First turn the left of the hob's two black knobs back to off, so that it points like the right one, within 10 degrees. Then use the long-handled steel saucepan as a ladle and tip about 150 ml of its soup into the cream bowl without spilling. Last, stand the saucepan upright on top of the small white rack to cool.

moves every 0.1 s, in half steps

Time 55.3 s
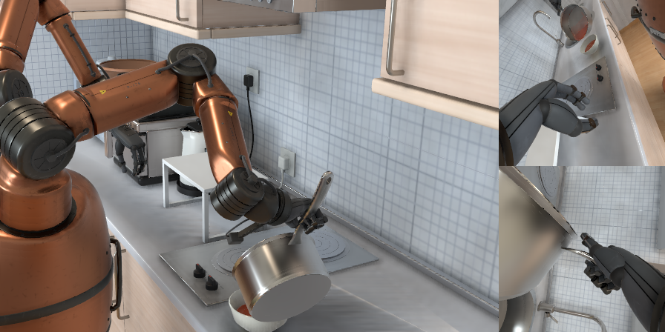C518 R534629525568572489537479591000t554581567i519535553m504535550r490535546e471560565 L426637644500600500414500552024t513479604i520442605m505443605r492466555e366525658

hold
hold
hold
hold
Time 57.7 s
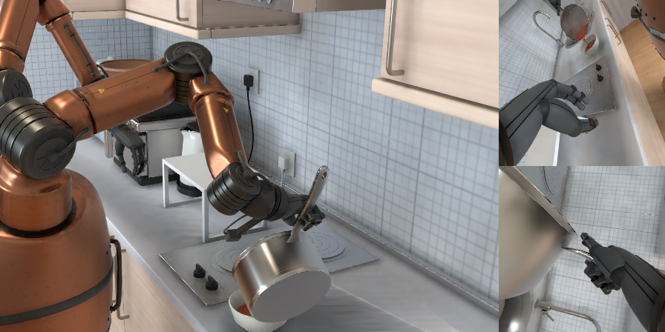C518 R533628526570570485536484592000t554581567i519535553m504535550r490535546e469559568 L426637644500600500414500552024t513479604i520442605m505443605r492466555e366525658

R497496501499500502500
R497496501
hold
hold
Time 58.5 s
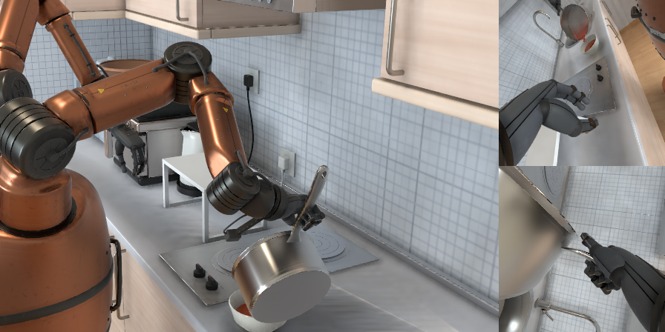C518 R533628526570570485536484592000t554581567i519535553m504535550r490535546e469559569 L426637644500600500414500552024t513479604i520442605m505443605r492466555e366525658

R500496493507500504500
R501496491508500505500
R502498489510500507500
R503498485512500508500
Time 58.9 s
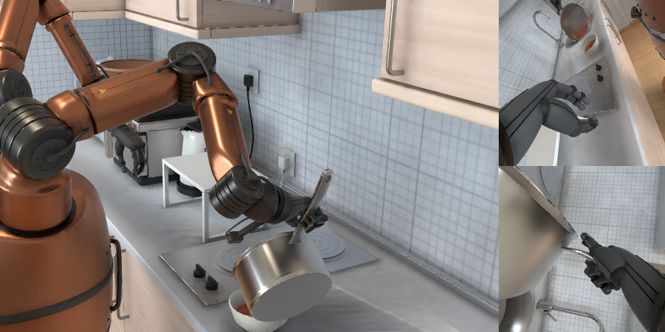C518 R534628524568572489537479591000t554581567i519535553m504535550r490535546e471559565 L426637644500600500414500552024t513479604i520442605m505443605r492466555e366525658

R503498485513500509500
R503500485513500509500
R504500486513500506500
R505498484512500508500
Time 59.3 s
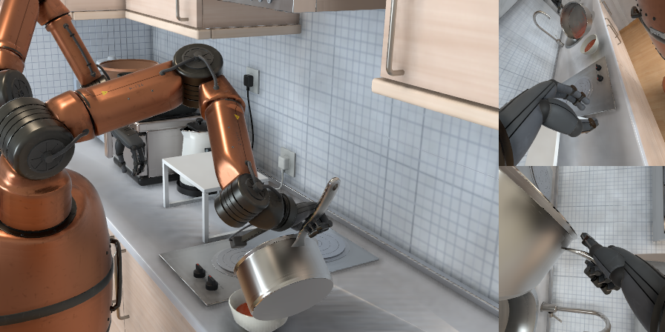C518 R536629521566575495538473589000t554581567i519535553m504535550r490535546e475559559 L426637644500600500414500552024t513479604i520442605m505443605r492466555e366525658

R504500486512500508500
R503500485513500509500
R503500485513500509500
R503500485514500507500
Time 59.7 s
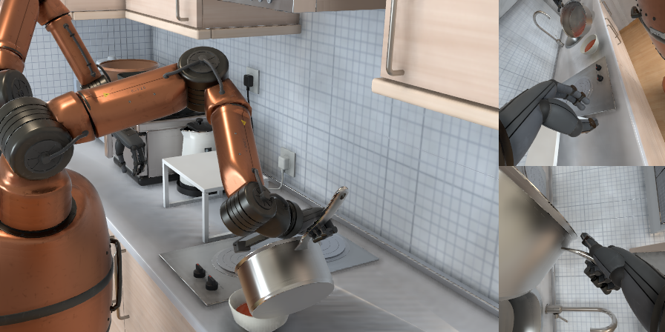C518 R537630518563578501539467586000t554581567i519535553m504535550r490535546e478560553 L426637644500600500414500552024t513479604i520442605m505443605r492466555e366525658

R503500488514500507500
R503502488512500508500
R503502488512500508500
R502502489512500508500e510514480
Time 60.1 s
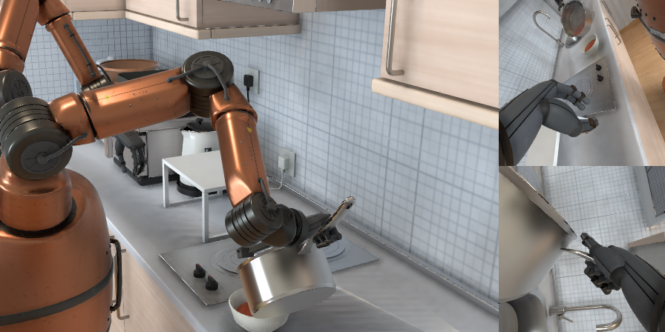C518 R538632515561579507540462583000t554581567i519535553m504535550r490535546e480561547 L426637644500600500414500552024t513479604i520442605m505443605r492466555e366525658

R501500491512500508500e509514482
R500500493512500508500e508506481
R502498494510500507500
R501498496
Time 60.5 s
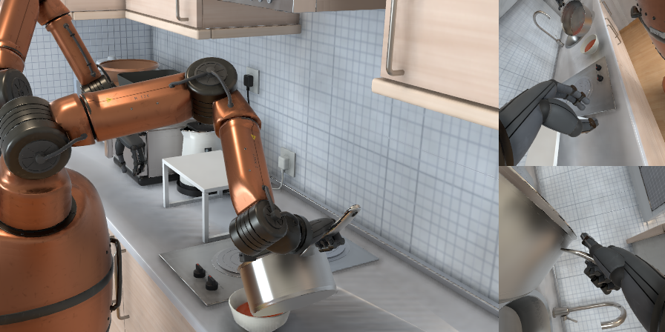C518 R539633514558580512541458581000t554581567i519535553m504535550r490535546e482563544 L426637644500600500414500552024t513479604i520442605m505443605r492466555e366525658

R497498498505500503500
R496496499
hold
hold
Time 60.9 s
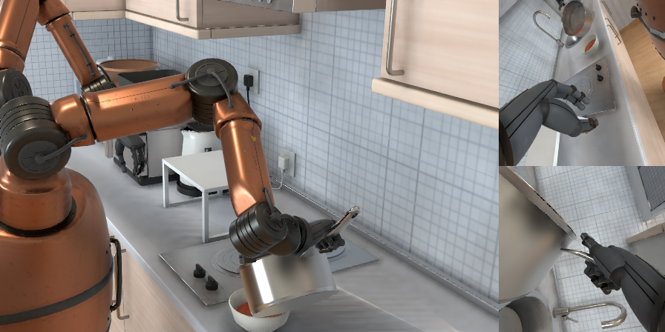C518 R539633514559580513541457581000t554581567i519535553m504535550r490535546e482563544 L426637644500600500414500552024t513479604i520442605m505443605r492466555e366525658

hold
hold
hold
hold
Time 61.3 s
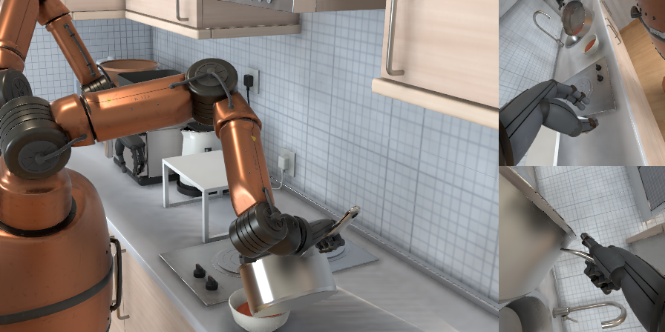C518 R539633514559580513541458581000t554581567i519535553m504535550r490535546e482563544 L426637644500600500414500552024t513479604i520442605m505443605r492466555e366525658

hold
hold
hold
hold
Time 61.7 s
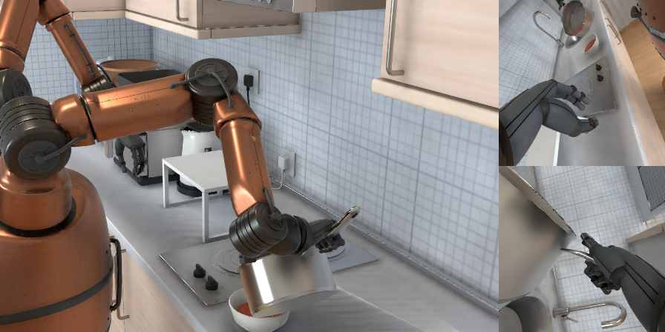C518 R539633514559580513541458581000t554581567i519535553m504535550r490535546e482563544 L426637644500600500414500552024t513479604i520442605m505443605r492466555e366525658

hold
R498494499504500505500
R498494499506500506500
R497492498508500505500
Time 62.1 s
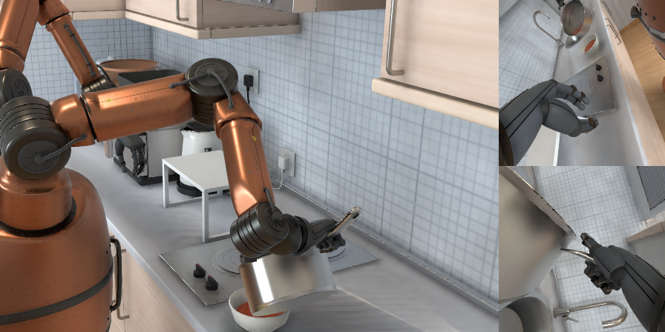C518 R539633514558580514541457580000t554581567i519535553m504535550r490535546e482563543 L426637644500600500414500552024t513479604i520442605m505443605r492466555e366525658

R496492499510500507500
R496490502512500508500
R496490507513500509500
R495492511516500508500
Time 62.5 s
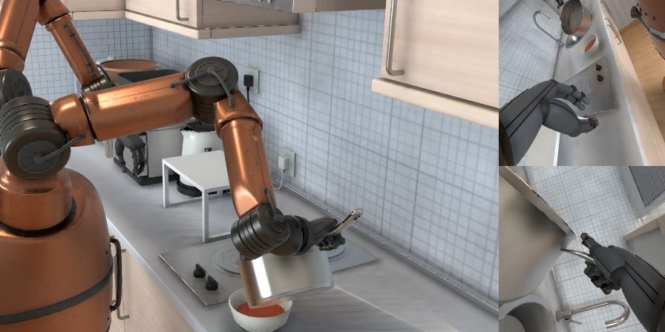C518 R538632515555581520543452577000t554581567i519535553m504535550r490535546e483562541 L426637644500600500414500552024t513479604i520442605m505443605r492466555e366525658

R493492514518502509500
R492490519520502510500
R494490524520500510500
R492492531521500511500
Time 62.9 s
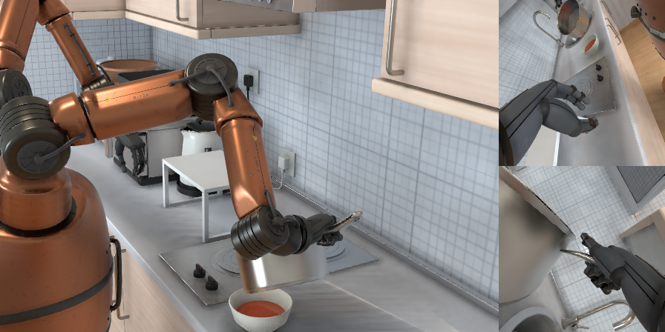C518 R537631520552581529546446570000t554581567i518534554m504535550r490535546e482561540 L426637644500600500414500552024t513479604i520442605m505443605r492466555e366525658

R490492534523500513500
R488494540523500513500
R488494544523502513500t498501500
R488494552524502511500
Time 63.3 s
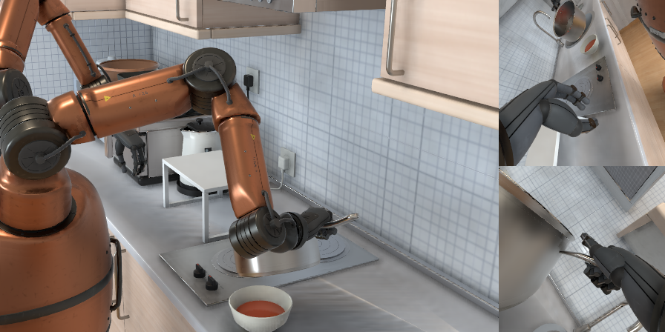C518 R535631529547579540550439561000t553581567i518534554m504534550r490535546e481558542 L426637644500600500414500552024t513479604i520442605m505443605r492466555e366525658

R489496557524500511500t497501500i501503495e493498522
R488496562523500513500t497501500e491496525
R485496567523500513500t497501499e489484521
R483494573521500511500t496502499
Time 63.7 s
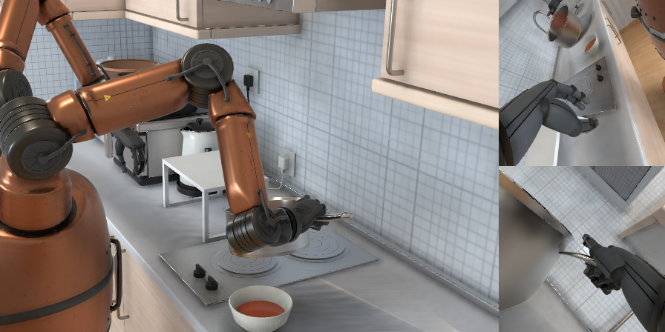C518 R533631544543574551554434552000t550582566i518533553m504534550r490534546e479557547 L426637644500600500414500552024t513479604i520442605m505443605r492466555e366525658

R480496578521500511500m501503496
R479494584521500511500t497501500
R479492587520500510500e480486535
R478492588518500509500
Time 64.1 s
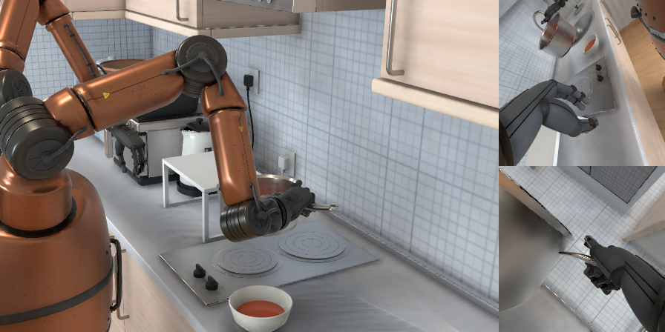C518 R529630563539570560557430544000t547584566i518533553m504534550r490534546e476554554 L426637644500600500414500552024t513479604i520442605m505443605r492466555e366525658

R478496593515500510500
R479494594513498509500
R480496592513498509500
R480494592510498507500e471494541
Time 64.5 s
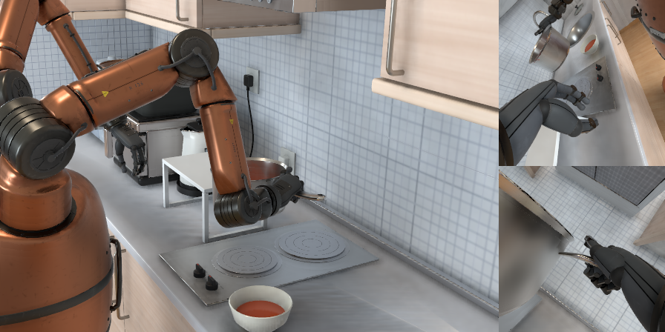C518 R525630584536566566559429539000t546584566i518533553m504534550r490534546e471551561 L426637644500600500414500552024t513479604i520442605m505443605r492466555e366525658

R481492595508498505500e466492545
R483490596506498506500e469490537
R483490592504498505500t499500499e470488531
R480490589e471494529
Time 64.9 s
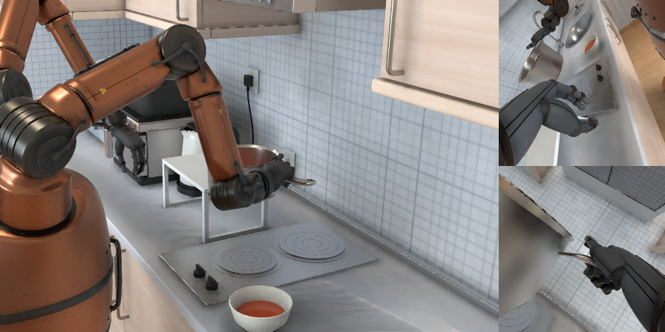C518 R521630605535566567559429539000t546584565i518532553m504534550r490534546e463550571 L426637645500600500414500552024t513479604i520442605m505443605r492466555e366525658

R477492590504498505500e469494530
R475494589504498505500e471498529
R476496587504498505500e473502527
R480498585505496503500e476508525
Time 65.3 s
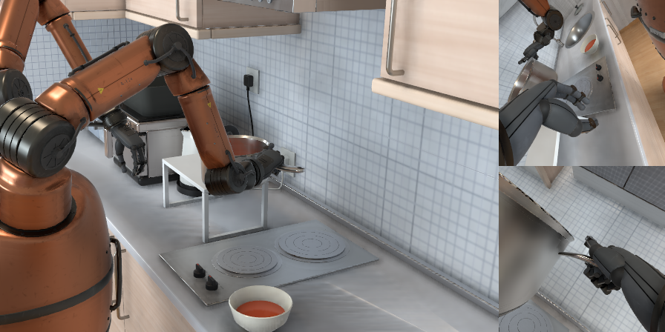C518 R516630625533565568558429540000t545584565i518532553m504534550r490534546e456550578 L426637645500600500414500552024t513479604i520442605m505443605r492466555e366525658

R483500584e480514523
R484496583504498505500e481512521
R480496582e479512522
R479494577504498505500e480512520
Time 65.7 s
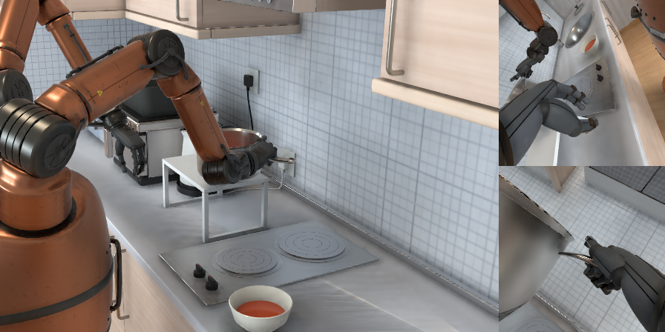C518 R513630644532565569558429541000t545584565i518532553m504534550r490534546e451554584 L426637645500600500414500552024t513479604i520442605m505443605r492466555e366525658

R479496572504496505500e484514518
R481496566e487516516
R483500558504498505500e488518514
R484502554504498505500r500502497e491522513
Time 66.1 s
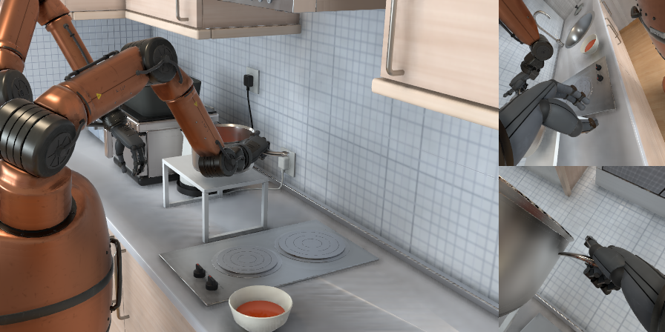C518 R509631658530565570557429542000t545584565i518532553m504534550r490534545e447558588 L426637645500600500414500552024t513479604i520442605m505443605r492466555e366525658

R484502554504498505500e494524513
R483504548504498505500e495524511
R484506542504498505500i501504495e496524509
R485506538504498505500e495522508
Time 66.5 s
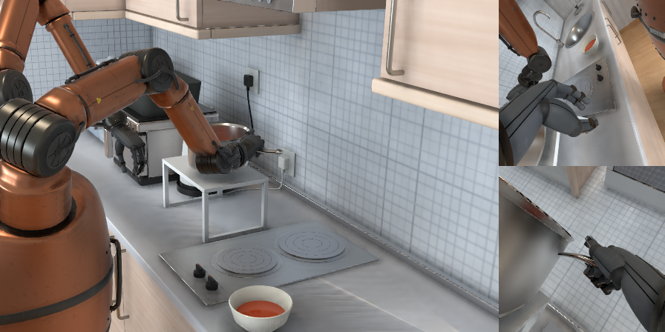C518 R506634669528565570556429543000t545584565i518532553m504534550r490534545e445564591 L426637645500600500414500552024t513479604i520442605m505443605r492466555e366525658

R484502535504498505500e495520508
R485500531e494514506
R487500527504498505500m500503496e494514506
R490498522e498512503
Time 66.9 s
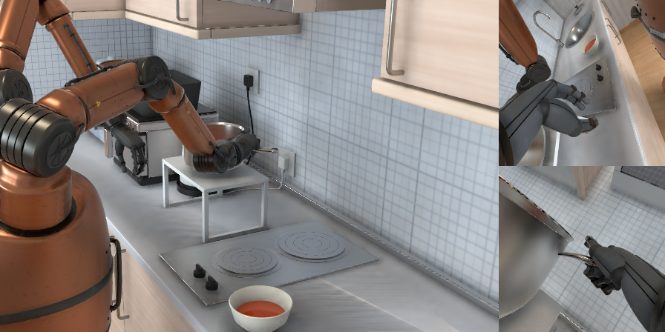C518 R503635676527565571556429543000t545584565i519532553m504534550r490534545e443568593 L426637645500600500414500552024t513479604i520442605m505443605r492466555e366525658

R492500519504498505500e500510500
R494498513e503508499
R493496510e501502498
R492496505e502502501
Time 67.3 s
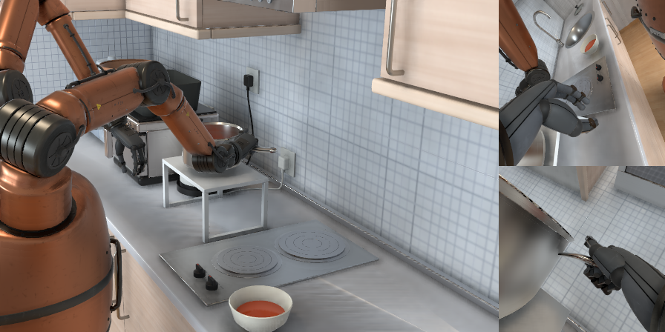C518 R502636679527565571556429543000t545584565i519532553m504533549r490534545e443571593 L426637645500600500414500552024t513479604i520442605m505443605r492466555e366525658

R494496501e498496499
Re500498500
R498494499
hold
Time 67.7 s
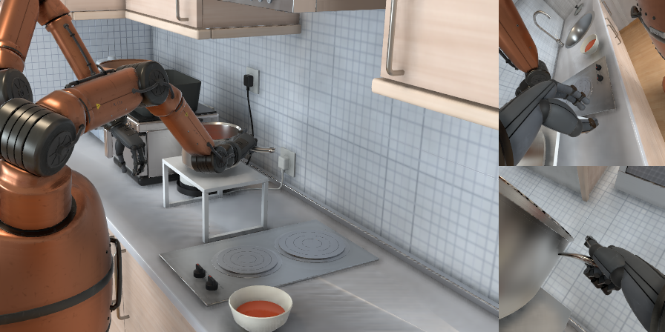C518 R501636680527565571556429543000t545584565i519532553m504533549r490534545e442571594 L426637645500600500414500552024t513479604i520442605m505443605r492466555e366525658

hold
R499496497
R501496498
R503498499503500507500
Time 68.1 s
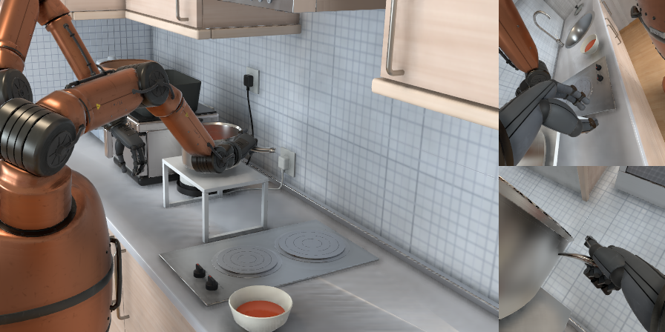C518 R502636680527565571556429543000t545584565i519532553m504533549r490534545e442572594 L426637645500600500414500552024t513479604i520442605m505443605r492466555e366525658

R503502502
R503504502503500507500
R504508501503500507500
R506508502505500508500
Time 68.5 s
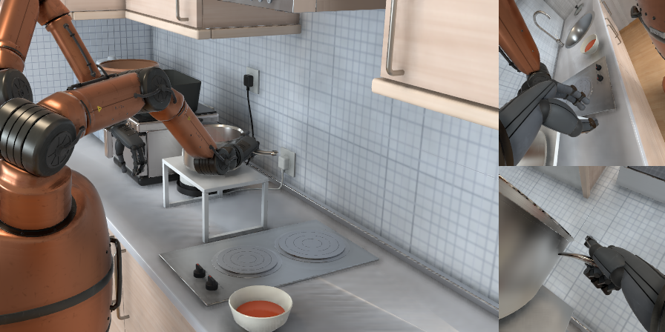C518 R503639681526565571557430543000t545584565i519532553m504533549r490534545e443574593 L426637645500600500414500552024t513479604i520442605m505443605r492466555e366525658

R504510501
R503510499503500507500
R500510500503500507500
R500506500
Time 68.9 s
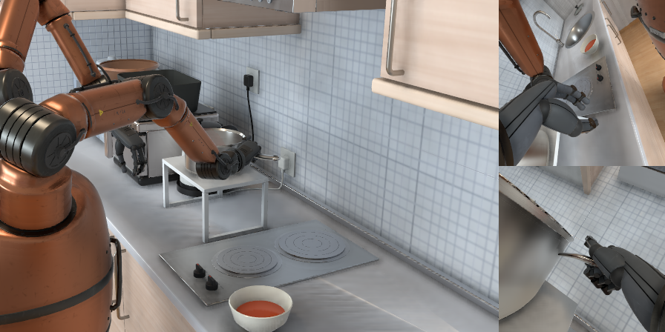C518 R504642681525565572558431543000t545584565i519532553m504533549r490534545e444578593 L426637645500600500414500552024t513479604i520442605m505443605r492466555e366525658

R499506497
R499504497
R497500498
R497500498499500504500
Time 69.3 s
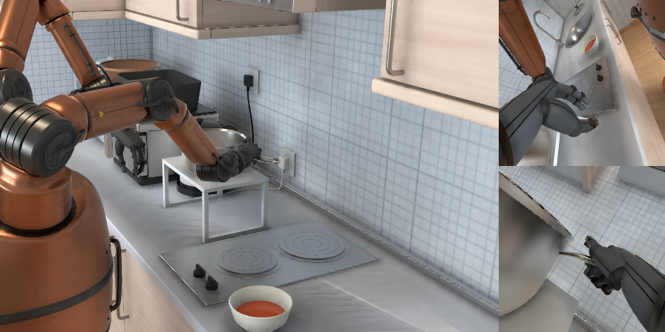C518 R504643681525565572558431543000t545584565i519532553m504534549r490534545e445580593 L426637644500600500414500552024t513479604i520442605m505443605r492466555e366525658

R497500498498500503500
R499500497496500502500
R501502496493500503500
R501502496491500503500t503499501
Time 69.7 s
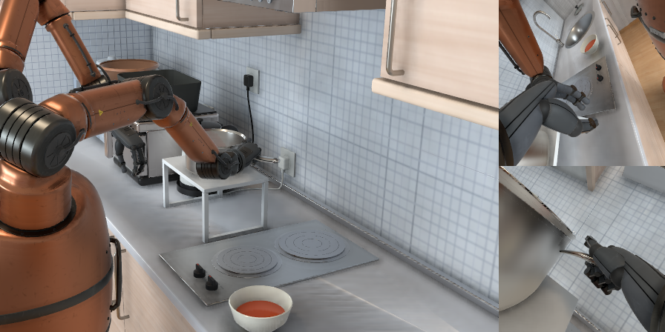C518 R504643681525569568558433547000t545584565i519533552m504534549r490534545e444578593 L425637645500600500414500552024t513479604i520442605m505443605r492466555e366525658

R502502494490500501500t505498501
R501502496492502502500t507497502
R501502496496502502500t506497502i500503496
R501502496499500502500
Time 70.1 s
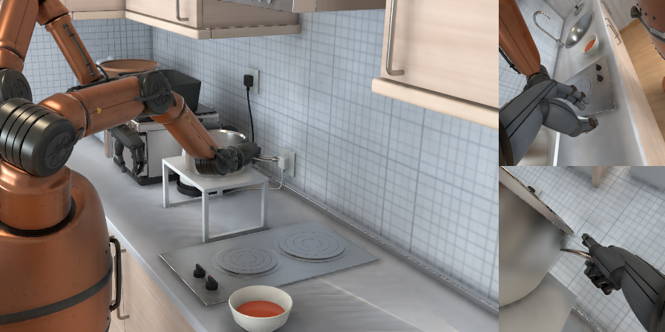C518 R504644680526572564558435550000t553581566i519533552m504534549r490535545e443576594 L425637644500600500414500552024t513479604i520442605m505443605r492466555e366525658

Rr500501497
hold
hold
R501504498497500498500i500502499m500501500r500500501
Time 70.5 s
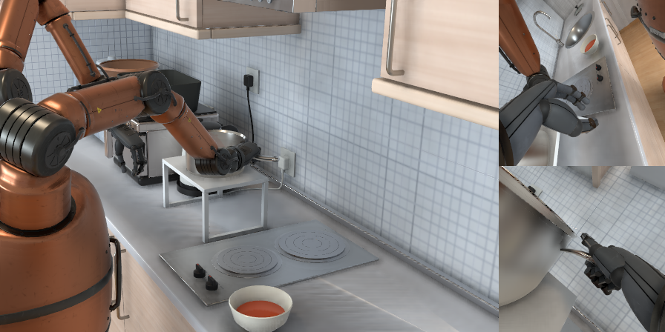C518 R504644680526573564557435550000t554580567i519533552m504534549r490534545e443576593 L425637644500600500414500552024t513479604i520442605m505443605r492466555e366525658

Ri500506516m500504519r501501519
Ri500524533m500521538r500518538
Ri501533532m500535539r499530539
Ri501529519
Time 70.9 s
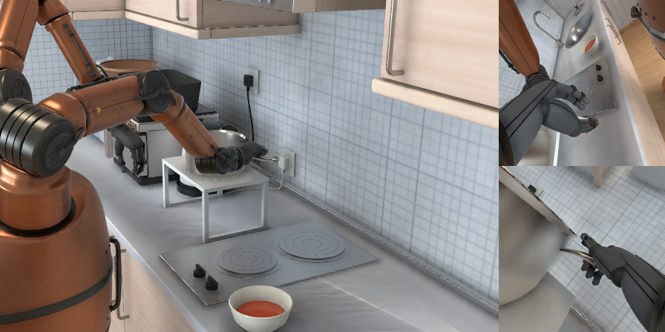C518 R504643680527573563557436551000t554580567i519558586m504557589r490553585e443576594 L425637644500600500414500552024t513479604i520442605m505443605r492466555e366525658

Ri501513506m500518508r499518508
Ri500505501m500508502r500508502
Rt501500500
Ri500502500r500502500
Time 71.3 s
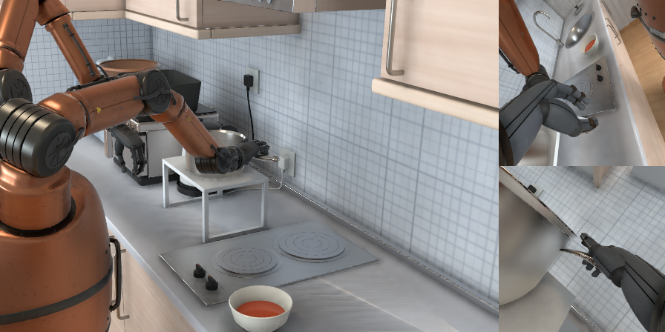C518 R504643680527573563557436551000t555580567i519567588m504570593r489565589e443576594 L425637644500600500414500552024t513479604i520442605m505443605r492466555e366525658

hold
hold
Rt499501500
hold
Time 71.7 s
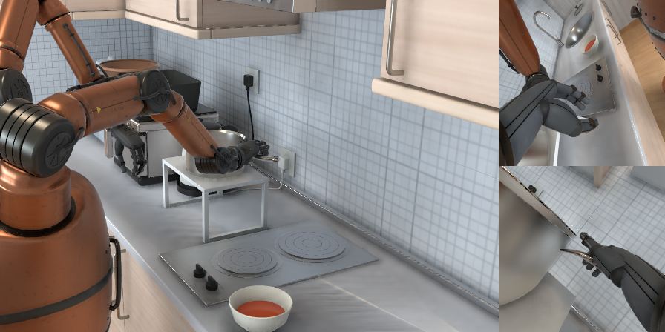C518 R504643680527573563557436551000t556580567i519567588m504571593r489566589e443576594 L425637644500600500414500552024t513479604i520442605m505443605r492466555e366525658

Rt498501500
hold
Rt498501500
R500504500t499500500
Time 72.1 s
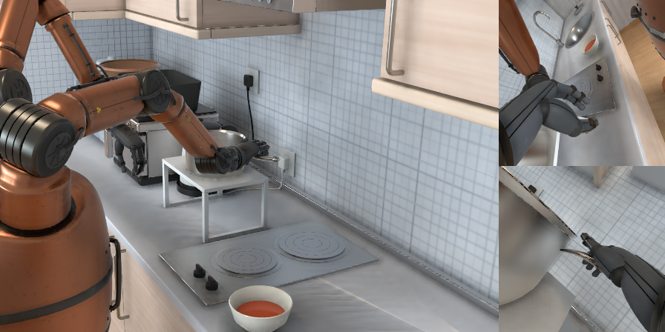C518 R504643680527573563557436551000t554581567i519567588m504571593r489566589e443576594 L425637644500600500414500552024t513479604i520442605m505443605r492466555e366525658

R501496498
R499488497
R499476497
R500464500t501499500
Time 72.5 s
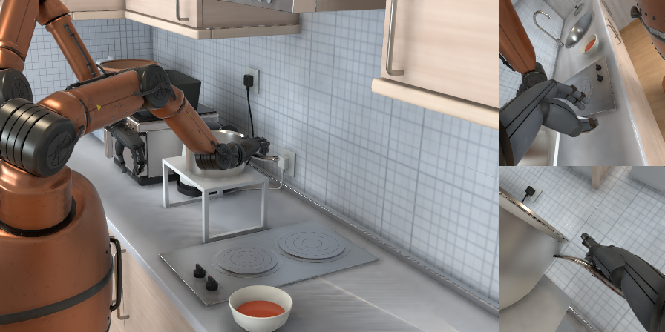C518 R504640680526573563557436551000t553581567i519567588m504571593r489566589e443573593 L426637644500600500414500552024t513479604i520442605m505443605r492466555e366525658

R501454498
R499448494
R499440490498502499500
R503434485496504499500
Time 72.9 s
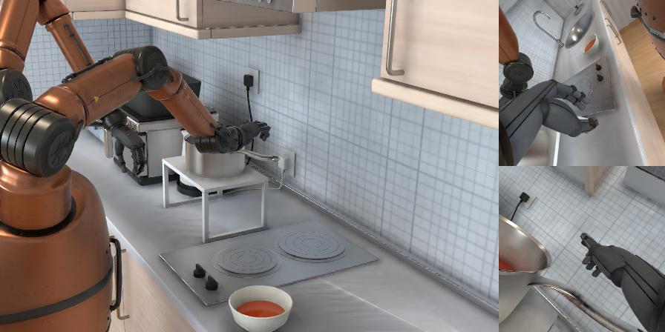C518 R504628678527574562557436551000t554580567i519567588m504571593r489566589e442563592 L426637644500600500414500552024t513479604i520442605m505443605r492466555e366525658

R503428473494506501500
R505428460493508503500
R508434443491510503500
R512444427489510502500
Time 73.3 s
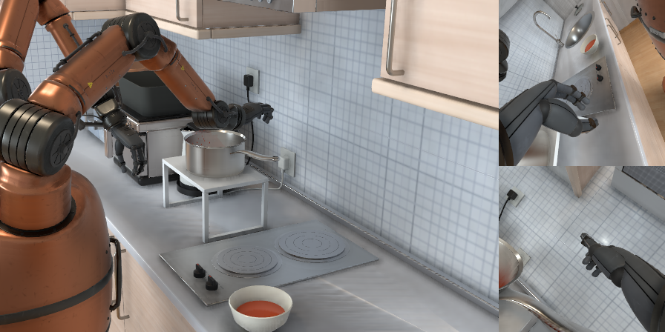C518 R506613668530578556561440551000t554580567i519567588m504571593r489566589e439546587 L425637644500600500414500552024t513479604i520442605m505443605r492466555e366525658

R513458415489510502500
R511472407489512502500
R510480404490512501500e484446466
R510488401489512502500
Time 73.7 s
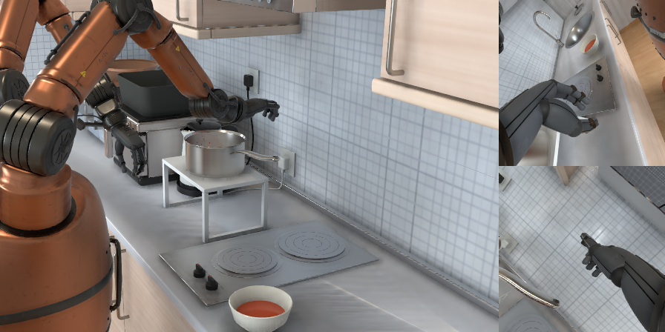C518 R508608647533582547566444550000t554580567i519567588m504571593r489566589e437531579 L425637644500600500414500552024t513479604i520442605m505443605r492466555e366525658

R509492398489512502500
R508494396489512502500
R509496398489510502500
R509498403489510502500
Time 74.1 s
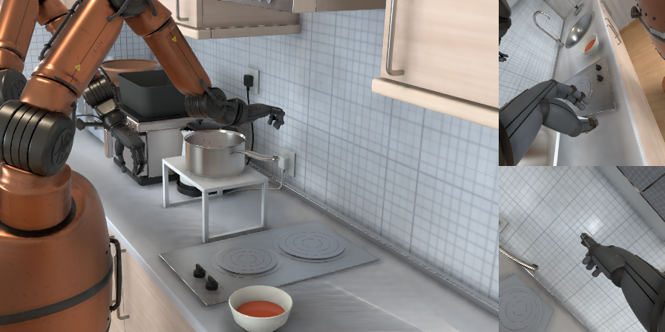C518 R511607625535586537571449548000t554580567i519567588m504571593r489566589e436522570 L425637644500600500414500552024t513479604i520442605m505443605r492466555e366525658

R509500406491510503500
R506502411492510502500e498478470
R503502416492510502500
R502500425492508502500
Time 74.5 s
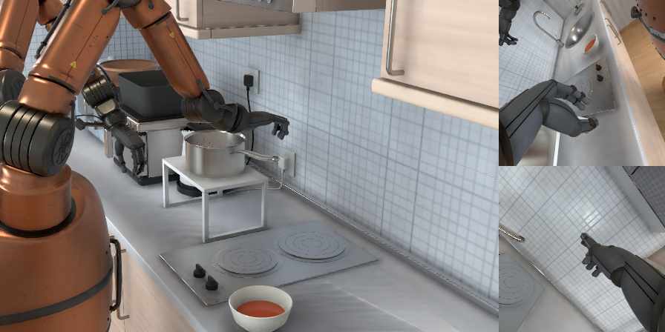C518 R512607605537588529576453546000t554580567i519567588m504571593r489566589e437517562 L425637644500600500414500552024t513479604i520442605m505443605r492466555e366525658

R502500432492508502500
R502500439494508501500
R502500449494506501500
R504502457494504501500
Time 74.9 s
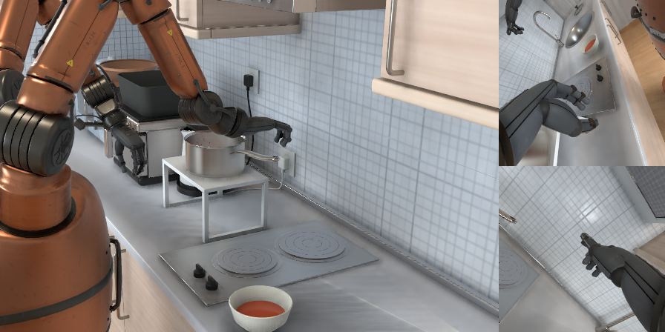C518 R512608593537590523578456544000t554580567i519567588m504571593r489566589e437514556 L425637644500600500414500552024t513479604i520442605m505443605r492466555e366525658

R502502463497504501500
R500500471497504501500
R499502480
R500502488
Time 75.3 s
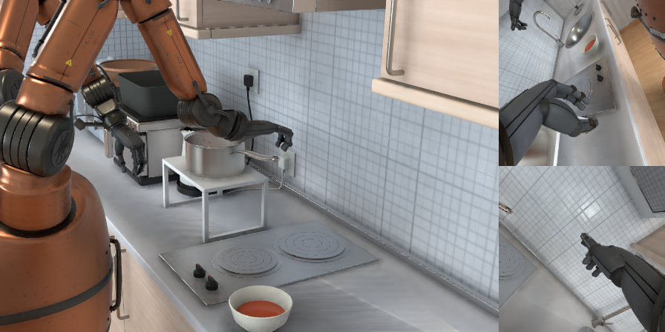C518 R512608587537590521579457544000t554580567i519567588m504571593r489566589e438513554 L425637644500600500414500552024t513479604i520442605m505443605r492466555e366525658

R502500494
hold
hold
hold
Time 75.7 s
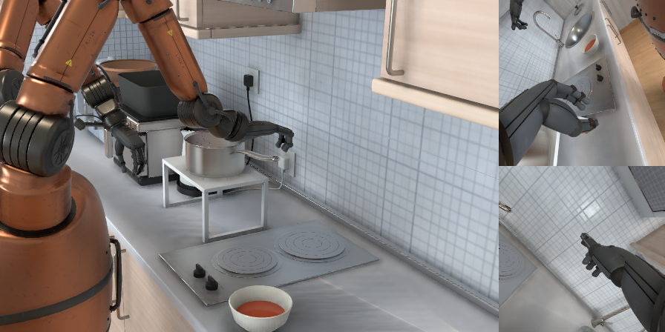C518 R512608587537590521579457544000t554580567i519567588m504571593r489566589e438513553 L425637644500600500414500552024t513479604i520442605m505443605r492466555e366525658

hold
hold
hold
hold
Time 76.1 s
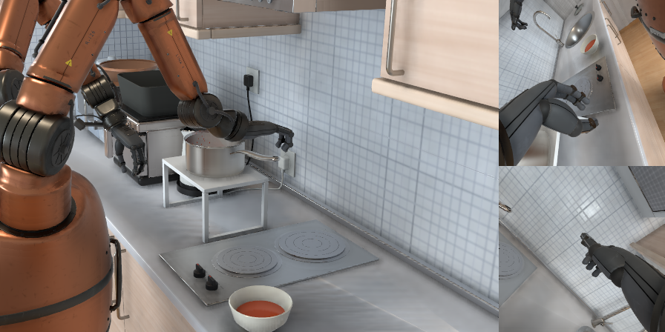C518 R512608587537590521579457544000t554580567i519567588m504571593r489566589e438513553 L425637644500600500414500552024t513479604i520442605m505443605r492466555e366525658

hold
hold
hold
hold
